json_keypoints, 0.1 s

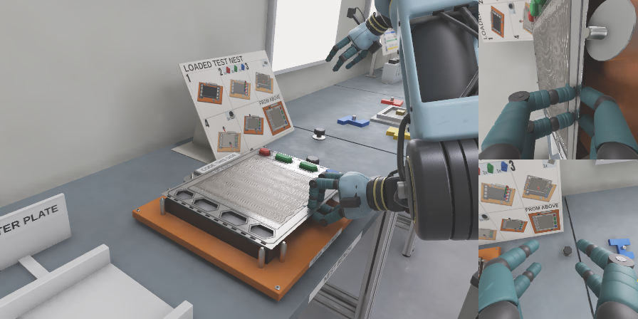R 520 -239 273, 64 7 -76, 10 -99 0, 50, tips 19 -33 131, 19 33 131, -19 33 131, -19 -33 131. L 239 167 77, 89 23 -39, -39 -6 -92, 0, tips 19 18 133, 19 12 111, -19 13 110, -19 20 131. Base. Camera -183 688 449, 71 -57 -41, -61 -79 4
{"right": {"points": [442.6, -246.4, 364.5, 516.1, -203.8, 272.7, 523.2, -273.3, 272.8], "thumb": [18.6, -33.1, 131.2], "index": [18.6, 32.9, 131.4], "middle": [-18.6, 32.9, 130.9], "ring": [-18.6, -33.0, 130.9]}, "left": {"points": [132.3, 138.5, 123.8, 235.2, 165.9, 67.5, 242.9, 167.1, 85.9], "thumb": [18.6, 17.8, 132.6], "index": [18.6, 11.5, 110.8], "middle": [-18.6, 12.7, 110.2], "ring": [-18.6, 20.4, 130.7]}, "base": [0.0, 0.0, 0.000]}

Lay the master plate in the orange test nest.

{"right": {"points": [442.8, -246.3, 364.4, 516.2, -203.7, 272.7, 523.4, -273.3, 272.7], "thumb": [18.6, -32.8, 131.1], "index": [18.6, 32.9, 131.3], "middle": [-18.6, 32.6, 130.9], "ring": [-18.6, -32.9, 130.9]}, "left": {"points": [131.6, 138.6, 117.2, 234.6, 165.9, 61.3, 242.4, 167.2, 79.7], "thumb": [18.6, -0.4, 125.5], "index": [18.6, 18.5, 106.3], "middle": [-18.6, 19.2, 104.5], "ring": [-18.6, 8.8, 126.7]}, "base": [0.2, -0.1, 0.000]}
